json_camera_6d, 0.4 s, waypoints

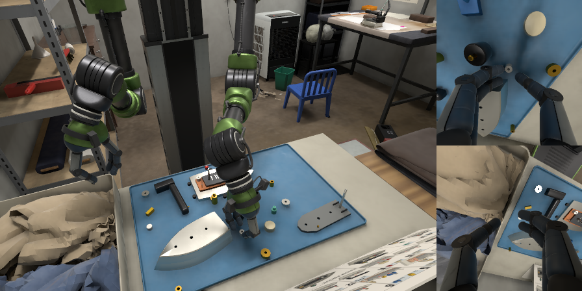R -287 68 651, 4 81 59, 66 -46 59, 29, tips 0 -24 145, 12 23 147, -12 23 147. L 59 215 685, 1 78 62, 59 50 -64, 19, tips 0 18 145, 12 -17 146, -12 -17 146. Base. Camera 1419, -4 -81 -59
{"right": {"position": [-0.287, 0.068, 0.651], "rotation": [-0.747, -0.367, 0.555, 0.664, -0.462, 0.588], "gripper": 0.029, "thumb": [0.000, -0.024, 0.145], "index": [0.012, 0.023, 0.147], "middle": [-0.012, 0.023, 0.147]}, "left": {"position": [0.059, 0.215, 0.685], "rotation": [0.811, -0.372, 0.452, 0.585, 0.497, -0.640], "gripper": 0.019, "thumb": [0.000, 0.018, 0.145], "index": [0.012, -0.017, 0.146], "middle": [-0.012, -0.017, 0.146]}, "base": [0.000, 0.000, 0.000]}

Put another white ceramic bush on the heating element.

{"right": {"position": [-0.287, 0.068, 0.651], "rotation": [-0.747, -0.367, 0.555, 0.664, -0.462, 0.588], "gripper": 0.029, "thumb": [0.000, -0.024, 0.145], "index": [0.012, 0.023, 0.146], "middle": [-0.012, 0.023, 0.146]}, "left": {"position": [0.059, 0.225, 0.695], "rotation": [0.811, -0.372, 0.452, 0.585, 0.497, -0.641], "gripper": 0.020, "thumb": [0.000, 0.019, 0.145], "index": [0.012, -0.017, 0.147], "middle": [-0.012, -0.017, 0.146]}, "base": [0.000, 0.000, 0.000]}
